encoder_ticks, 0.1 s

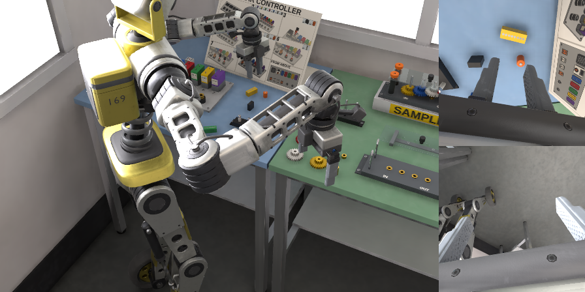R joints 50 104 -33 110 105 -104 12, 290 -475 352, 0 0 -100, 0 -100 0, 110. L joints 39 38 -37 90 56 -98 134, 476 248 101, 2 -11 -99, 97 25 -1, 33. Torso joints 483. Base. Camera -230 -1254 1232, 26 70 -67, 92 -38 -4
2620,3232,1670,3296,3239,870,2183,110,2491,2475,1632,3070,2681,927,3572,33,483,0,0,2048

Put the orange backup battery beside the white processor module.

2621,3233,1669,3296,3240,871,2183,110,2565,2398,1563,2979,2621,907,3535,33,483,0,0,2048
